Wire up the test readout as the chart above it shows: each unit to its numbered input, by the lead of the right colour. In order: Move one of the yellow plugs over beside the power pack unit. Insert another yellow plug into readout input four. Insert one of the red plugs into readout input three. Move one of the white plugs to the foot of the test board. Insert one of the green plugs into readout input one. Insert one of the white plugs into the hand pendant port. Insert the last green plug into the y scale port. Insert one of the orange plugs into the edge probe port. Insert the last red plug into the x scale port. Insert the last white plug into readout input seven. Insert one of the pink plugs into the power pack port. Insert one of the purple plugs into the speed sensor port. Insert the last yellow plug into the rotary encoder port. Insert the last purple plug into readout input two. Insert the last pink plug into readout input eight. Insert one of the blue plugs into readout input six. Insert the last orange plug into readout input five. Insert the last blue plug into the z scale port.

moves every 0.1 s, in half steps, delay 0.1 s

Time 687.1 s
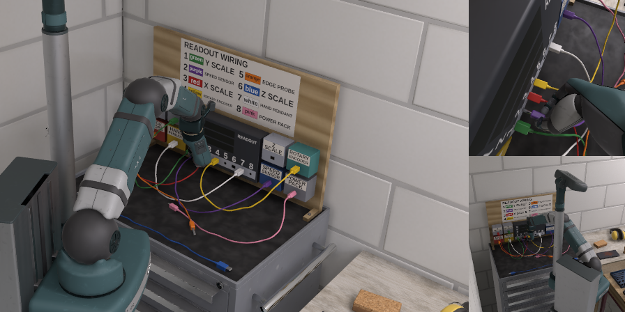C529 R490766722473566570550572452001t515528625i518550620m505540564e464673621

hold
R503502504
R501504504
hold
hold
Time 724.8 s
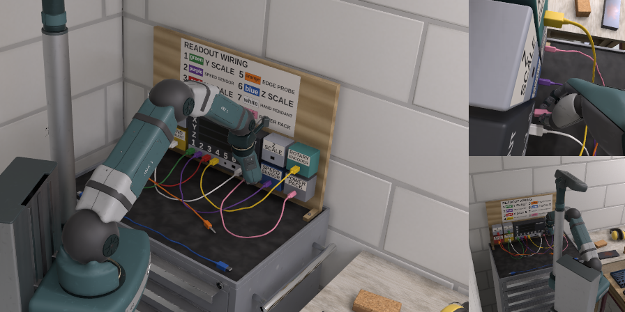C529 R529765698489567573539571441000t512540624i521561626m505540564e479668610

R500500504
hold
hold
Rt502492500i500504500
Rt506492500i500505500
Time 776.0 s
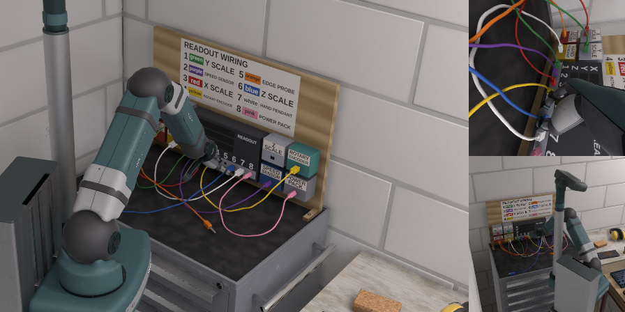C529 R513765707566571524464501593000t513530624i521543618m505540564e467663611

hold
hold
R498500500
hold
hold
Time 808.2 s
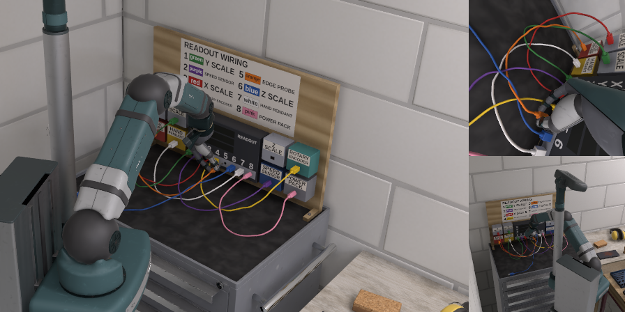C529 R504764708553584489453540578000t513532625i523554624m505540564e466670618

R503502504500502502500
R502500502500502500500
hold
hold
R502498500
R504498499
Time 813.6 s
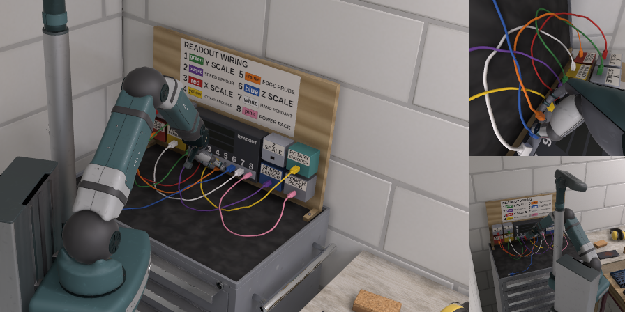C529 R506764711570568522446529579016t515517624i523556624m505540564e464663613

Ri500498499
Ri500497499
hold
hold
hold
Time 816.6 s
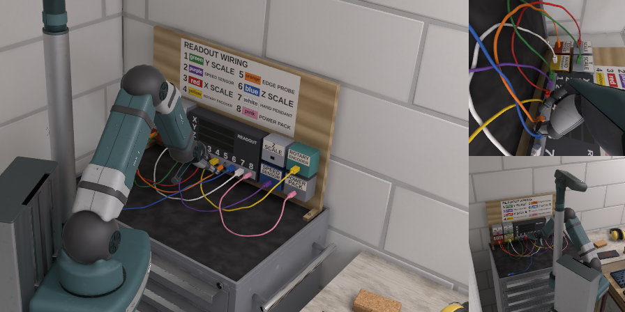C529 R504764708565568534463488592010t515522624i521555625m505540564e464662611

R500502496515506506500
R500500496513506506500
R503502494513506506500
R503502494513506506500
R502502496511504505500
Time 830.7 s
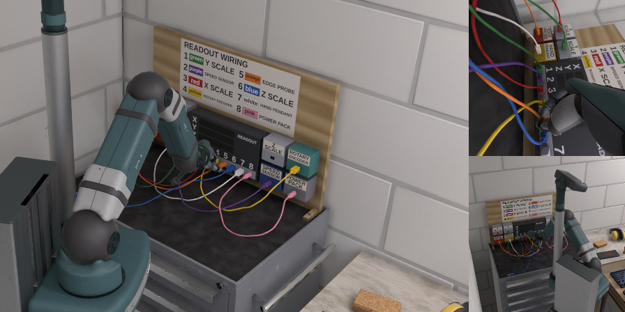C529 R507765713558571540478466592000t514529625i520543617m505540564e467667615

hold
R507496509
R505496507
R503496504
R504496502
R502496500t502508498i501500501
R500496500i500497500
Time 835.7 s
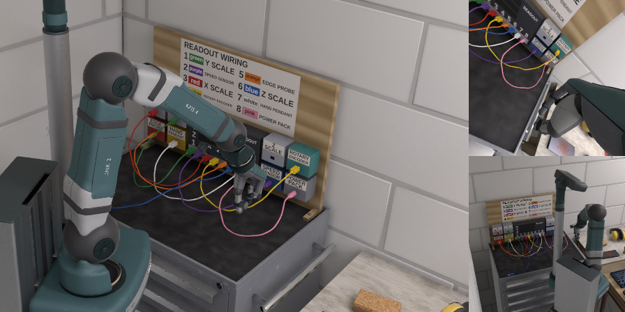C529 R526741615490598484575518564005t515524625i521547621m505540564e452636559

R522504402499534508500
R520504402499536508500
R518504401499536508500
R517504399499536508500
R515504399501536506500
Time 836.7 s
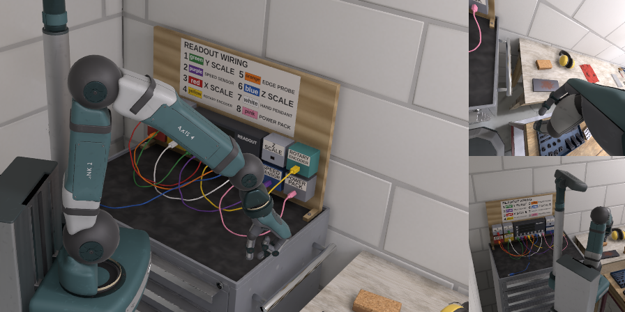C529 R533743567471596501596528505005t515524625i521547621m505540564e447635553

R504504438500520500500
R503504462500512500500
hold
R501500492
hold
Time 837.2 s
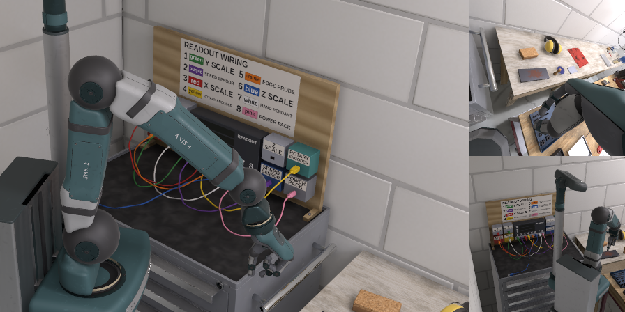C529 R533744557471596506595529492005t515524625i521547621m505540564e447635553

hold
hold
B497500500
B489500500
B478500500
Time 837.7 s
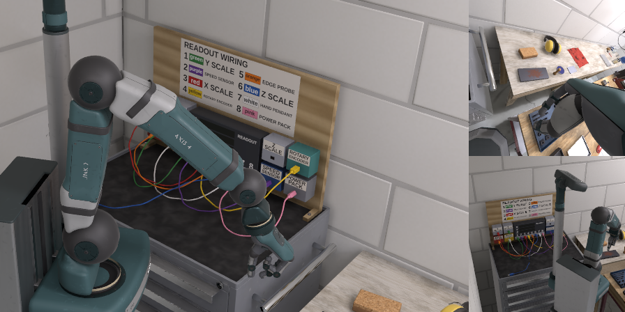C529 R532744557471596506595529492005t515524625i521547621m505540564e446635553

B467500501
B456500502
B448500502
B442500501
B437500501
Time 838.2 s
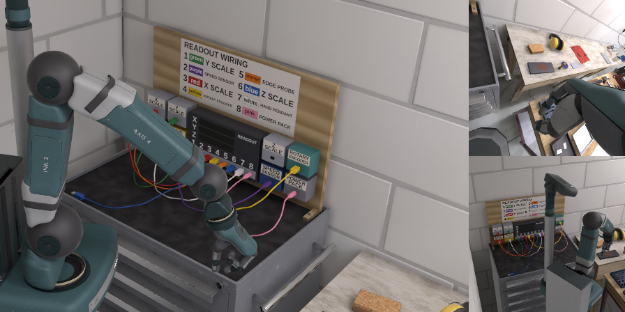C529 R504744561471596506595529492005t515524625i521547621m505540564e422635557

B434500501
B435500501
B437500501
B441500501
B447500500
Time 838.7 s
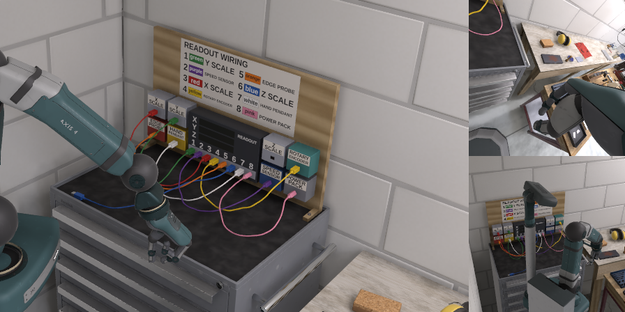C529 R473744566471596505595529493005t515524625i521547621m505540564e387635562

B456500500
B467500500
R504502499 B478500500
B489500500
B497500502
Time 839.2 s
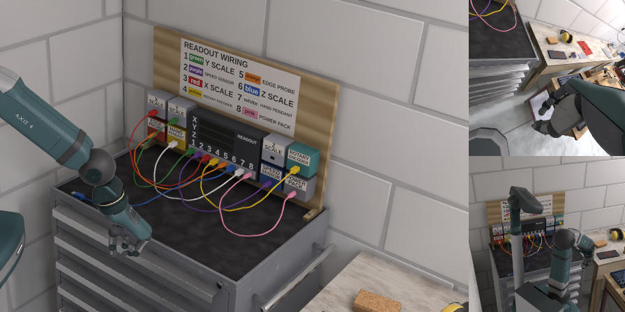C529 R456744569471596505595529493005t515524625i521547621m505540564e371635565

B500500507
B501500515
B500500522
B500500530
R500500502 B500500537
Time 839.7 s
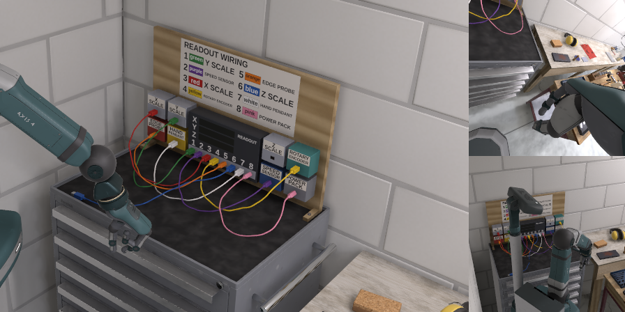C529 R457744576471596503596529499005t515524625i521547621m505540564e371635566

B500500543
B500500549
B500500555
B500500561
B500500566
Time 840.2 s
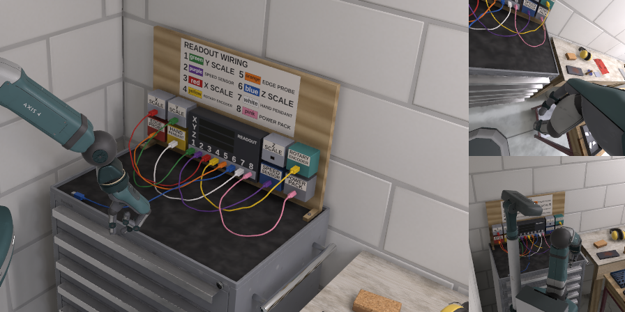C529 R453744596471596498594529518005t515524625i521547621m505540564e371635570

B500500570
B500500574
B500500577
B500500580
B500500582
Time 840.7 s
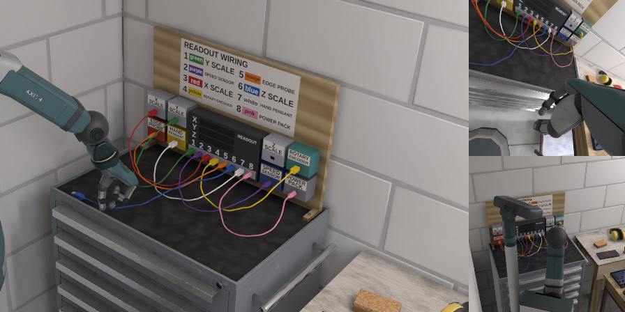C529 R441744623473596490585529543005t515524625i521547621m505540564e370635575

B500500583
B500500584
B500500585
R498500502 B500500584
B500500582
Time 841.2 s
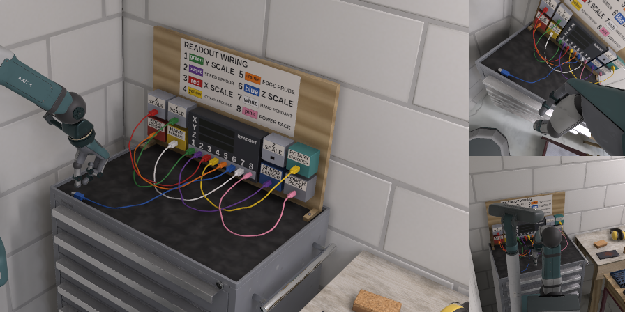C529 R416744650478596481565529570005t515524625i521547621m505540564e366635580

R500500500 B500500580
B499500578
B499500575
B500500571
B500500567
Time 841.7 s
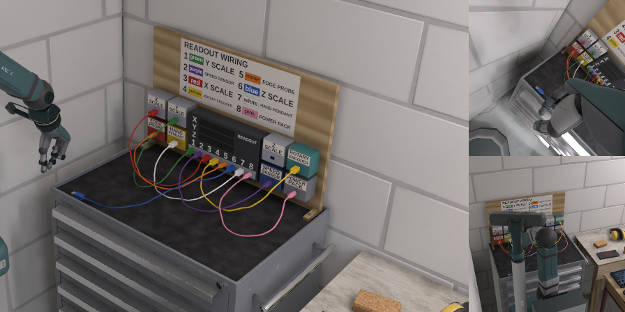C529 R392744663483596476545529584005t515524625i521547621m505540564e362635584

B500500562
B500500556
B500500551
B500500545
B500500538
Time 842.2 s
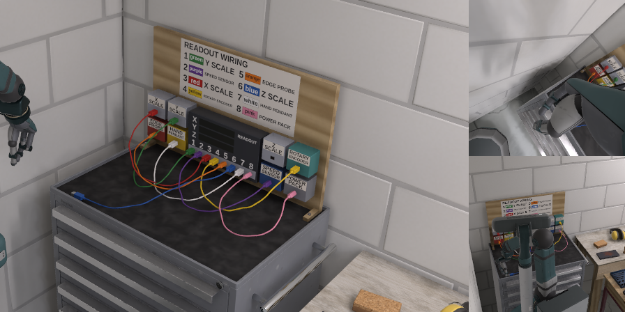C529 R370744670489596473525529592005t515524625i521547621m505540564e358635585

R502500500 B500500531
B500500524
B500500517
B500500510
hold
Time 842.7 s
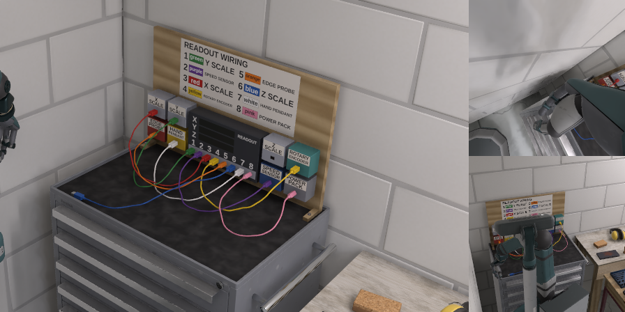C529 R363744671491596472519529594005t515524625i521547621m505540564e357635586

hold
hold
B501500498
B507500489
B515500473
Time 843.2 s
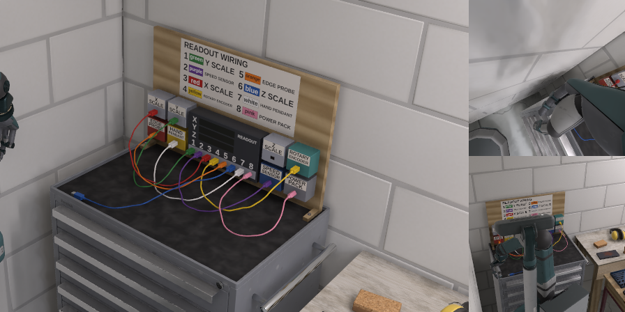C529 R364744672491596472520529594005t515524625i521547621m505540564e357635587

R503502504 B523499457
B530498445
B535498437
R502500500 B539498432
B540497429
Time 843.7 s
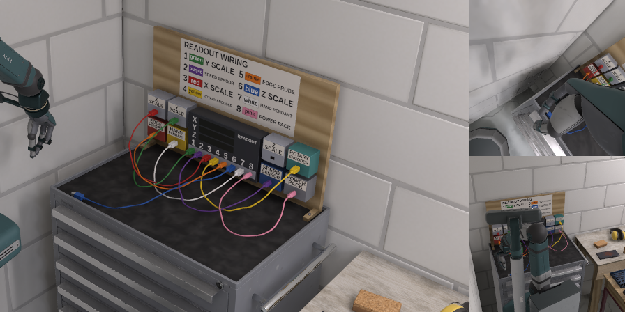C529 R392744683485596475539529587005t515524625i521547621m505540564e367635601

B539497429
B536498437
B531498447
B525499457
B516499471
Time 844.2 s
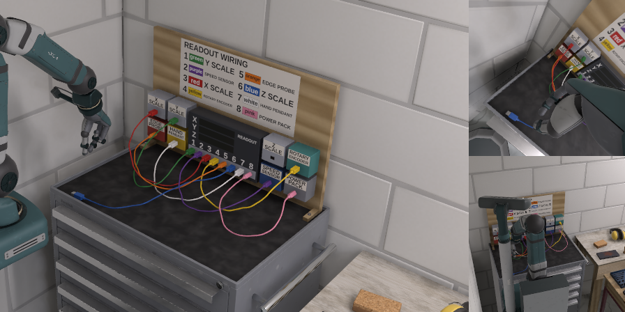C529 R426744688480596479558529576005t515524625i521547621m505540564e382635613

R498498498 B507500487
R494498497
hold
hold
hold
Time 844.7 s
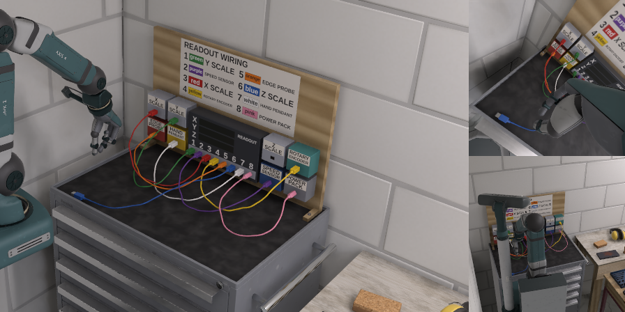C529 R427744688479596479559529575005t515524625i521547621m505540564e383635614

hold
hold
Rt500487500i500497498
Rt500483500
Ri500497498
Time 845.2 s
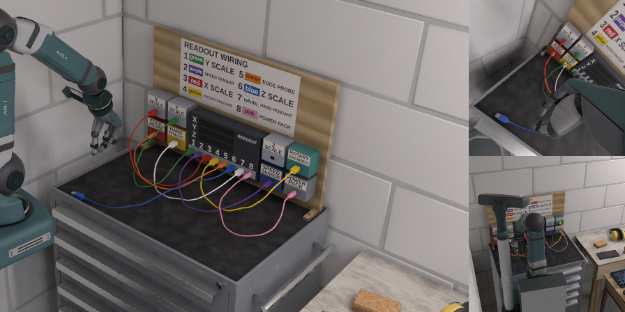C529 R427744688479596479559529575013t515514625i521545620m505540564e383635614

Ri499498498
Rt500497500
hold
hold
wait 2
R494510501
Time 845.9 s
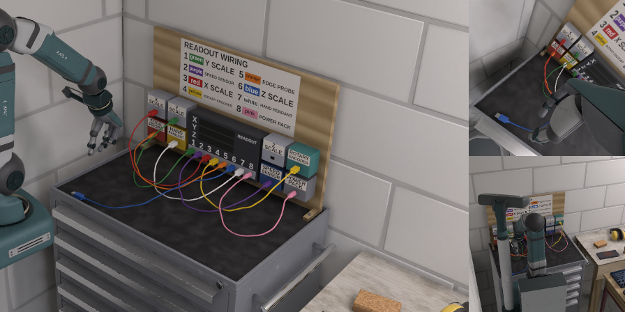C529 R427744688479596479559529575020t515506625i520543618m505540564e383635614

R487520504502500500500
R481532508504502500500
R477542509506502501500
R477546509506502501500
R479548507506504501500
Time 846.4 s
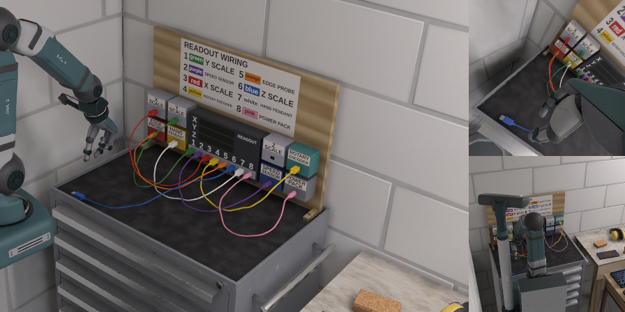C529 R423752689479596482560527575020t515506625i520543618m505540564e385636619

R481550506506504501500
R481552504506504501500
R484552502506506501500
R486550502506506501500
R488550501506506501500
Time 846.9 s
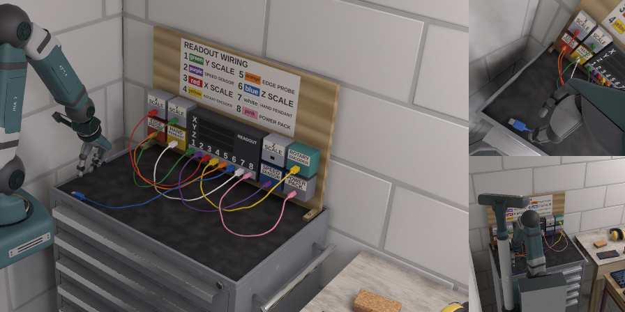C529 R418767691477597489563524574020t515506625i520543618m505540564e390638628

R490550499506506501500
R492542497504506500500
R496528498504504500500
R498514498502502500500
hold
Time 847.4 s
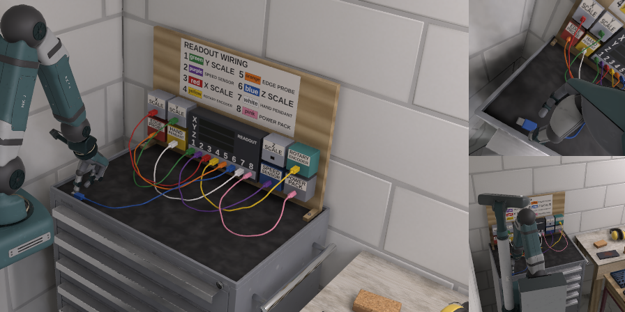C529 R416776690476597493566522572020t515506625i520543618m505540564e395640637

R500500500
hold
R500500500
R500504500
R500506502
R502508502
R502508502
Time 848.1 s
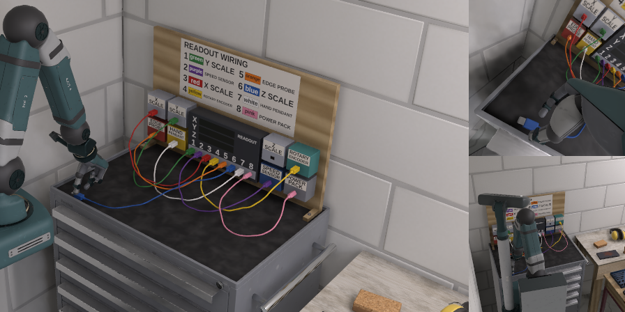C529 R416778691475597493566522572020t515506625i520543618m505540564e395641638

R500508502
R500506500
R500506500
R500508500
R502506502
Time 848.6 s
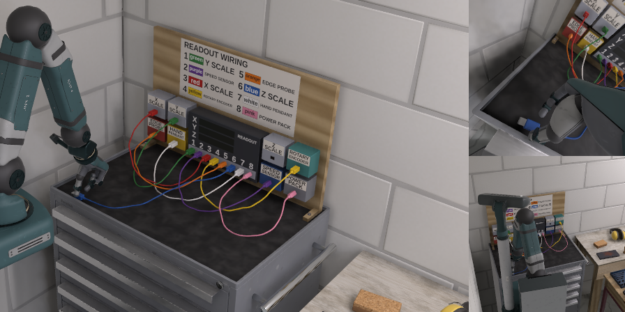C529 R416780691475597493566522572020t515506625i520543618m505540564e396642641

R503504504
R503502504
R503504504t500499500
R503506504t499498500
R503506504t499499500
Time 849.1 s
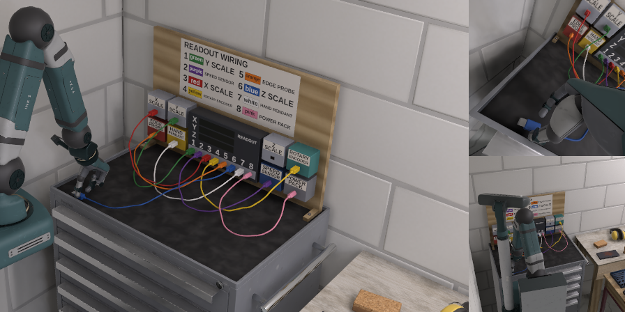C529 R417781692475597493566522572022t515505625i520543618m505540564e397643642

R505506507t499502501
R505506507t500502500
R505504505
R505502505
R505502507t501501500
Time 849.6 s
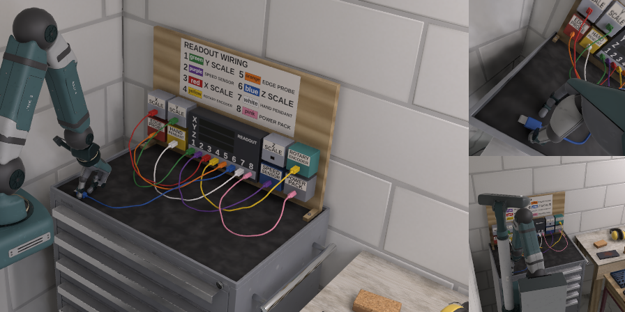C529 R418782693476597493566522572021t514506625i520543618m505540564e399644644

R505502507
hold
hold
hold
hold
R500500500500502502500
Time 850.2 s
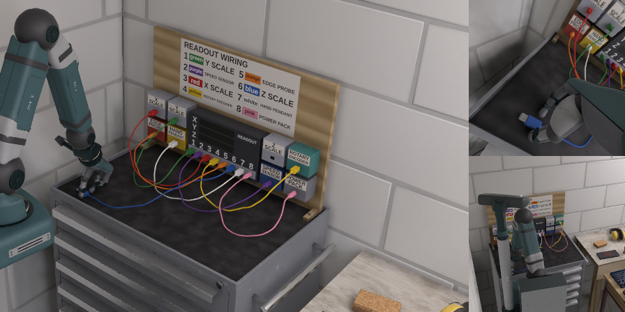C529 R419783694476597493566522572020t515506625i520543618m505540564e399645645

R500500498500504504500
R500498498498506504500
R498498498497508506500
R498498498497510506500
R498498500497510506500
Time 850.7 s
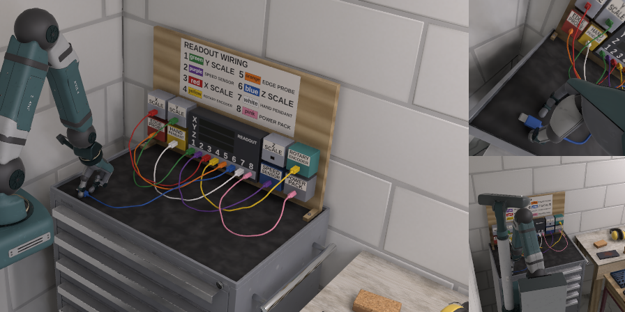C529 R418782694471595493570526567020t515506625i520543618m505540564e399644644

R498500498497510506500
R498500498497508506500
R498500498498506504500
R498498500500506504500
hold
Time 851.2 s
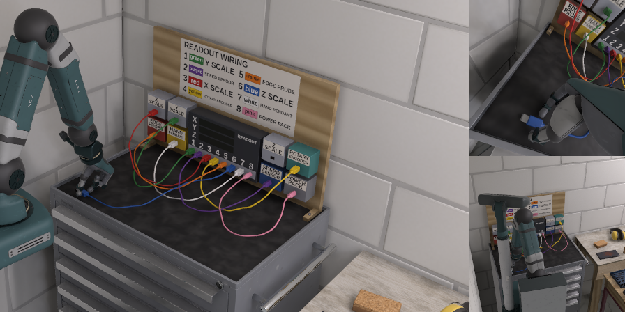C529 R417782694467594493573530562020t515506625i520543618m505540564e399644644

hold
hold
Rt499515500
Rt498513500
Rt498512500
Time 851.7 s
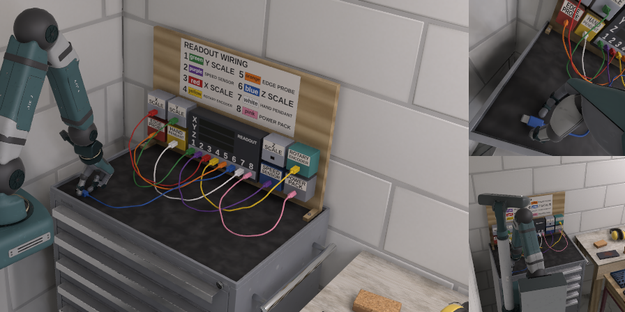C529 R417782694466594494573531561011t514516625i520543618m505540564e399644644

Rt499510500
Rt499511499
Rt499512499i500499499
Rt499514498i500497498
Rt500514498i500495497
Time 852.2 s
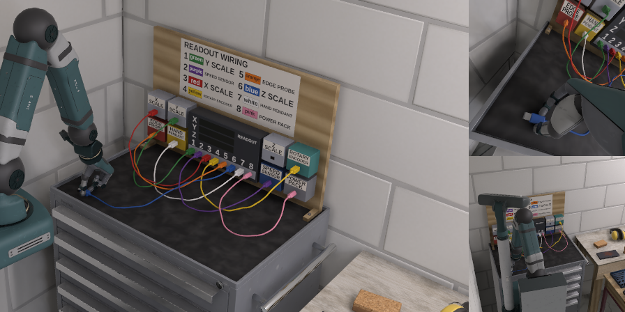C529 R417782694466594494573531561007t512521625i520545619m505540564e399644644

Rt501513498i500493496
hold
hold
R504502500500504500500t503508499i500498499
R508504503502508502500t504508499
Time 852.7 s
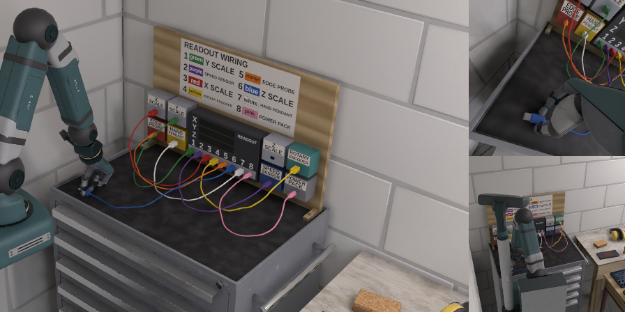C529 R418782694466594494574531560006t512521625i520545619m505540564e399644644

R513504506502512502500
R517504508501514504500
R519504508501518504500t502509499
R519504508503520504500t501507499
R519504508505520505500
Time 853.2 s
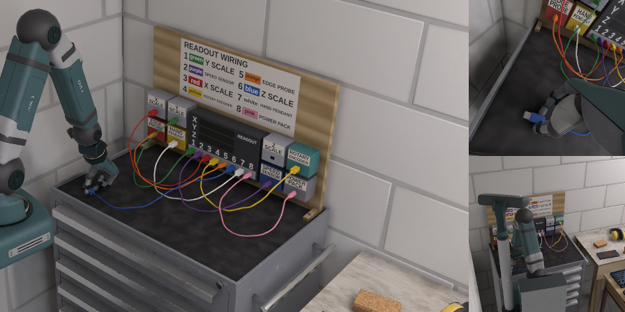C529 R421782696462592501580533550007t514520625i520545618m505540564e401645645

R519504508505520505500
R519502506505520505500
R517502506505520505500
R517502506508520503500
R517502506508520503500
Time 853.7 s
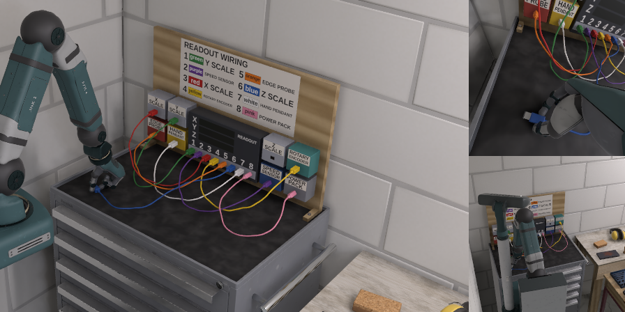C529 R425782698459590513587534536008t514520625i520545618m505540564e402646646

R515502506508520503500
R515502506508520503500
R516504504508520503500
R515502506510520503500
R515502506510520503500
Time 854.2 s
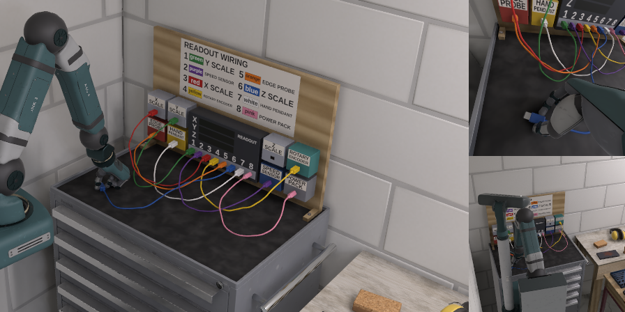C529 R429782701460587529591535520008t514520625i520545618m505540564e404647647

R515504506510520503500
R515504506510520503500
R515502506510520503500
R515502506510518503500
R513504506512518501500
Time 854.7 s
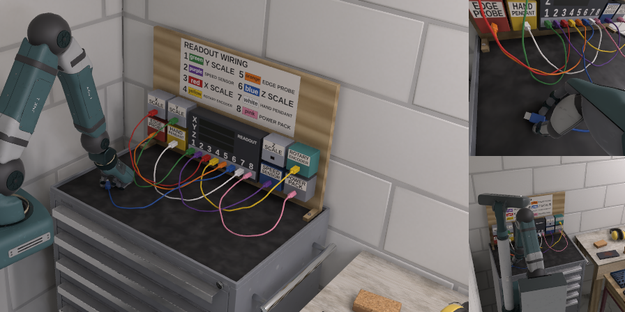C529 R432782703463582543593537507008t514520625i520545618m505540564e406648648

R510504503514518502500
R508502501514516502500
R506502499514516502500
R504504499514516502500
R502502498512512501500
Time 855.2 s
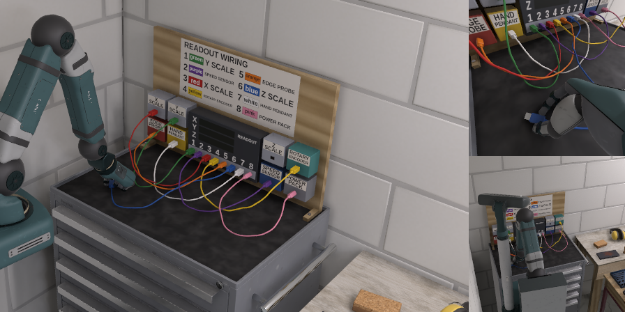C529 R434783704470575558592538498008t514520625i520545618m505540564e407649649

R500502498510508499500
hold
hold
hold
Rt500507499
hold
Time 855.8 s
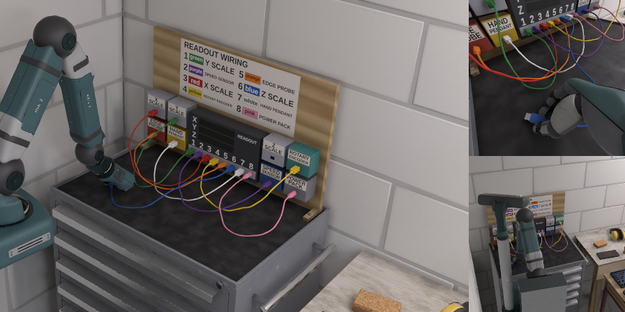C529 R434783704471574561592538497007t513520625i520545619m505540564e408650650

Rt499507499
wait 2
Rt501515499i500496499
Ri499494498
Ri499493497
Ri499492495
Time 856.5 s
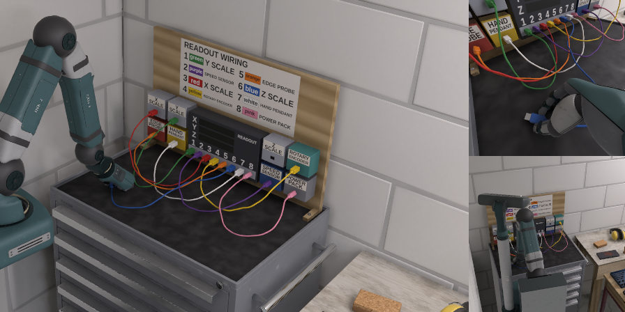C529 R434782704472573562592538497006t513521626i519546620m505540564e408650650

Ri500490494
hold
hold
hold
hold
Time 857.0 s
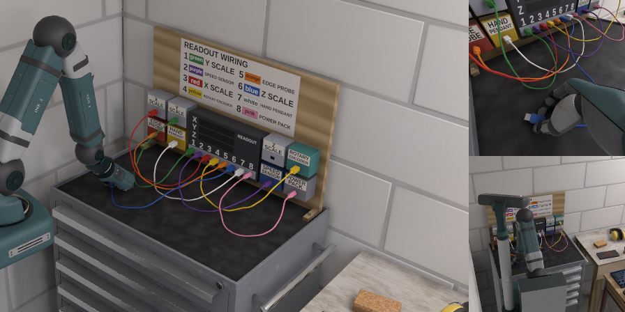C529 R434782704471573562592538497006t513521626i521545619m505540564e408650650

R502490500
R502476498500502502500
R505460495
R507448493498502500500
R513444492498504502500
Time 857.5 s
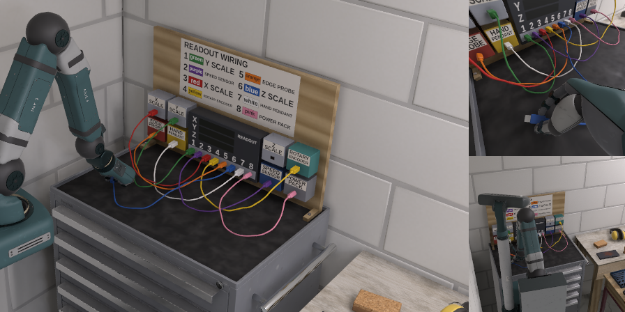C529 R435775703472574561592539496005t510522626i522545619m505540564e403645643

R517448490498506502500
R522450489498508502500
R524452487500508502500
R526454483500510502500
R532456482500510502500
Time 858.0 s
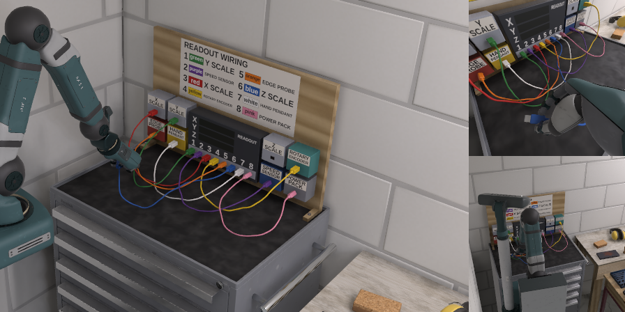C529 R442760699476574563590541487005t510522626i521545619m505540564e396639630

R534458482500510502500
R537462480500512502500
R541466477500512500500
R543470475500514500500
R545474475500514500500
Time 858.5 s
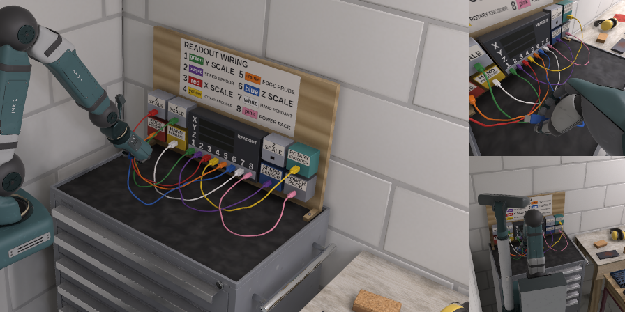C529 R451751695482574565588542478005t510522626i521545619m505540564e392637622

R546476473500514500500
R546480471500514500500
R548480472500514500500
R548482472500514500500
R550484472500514500500
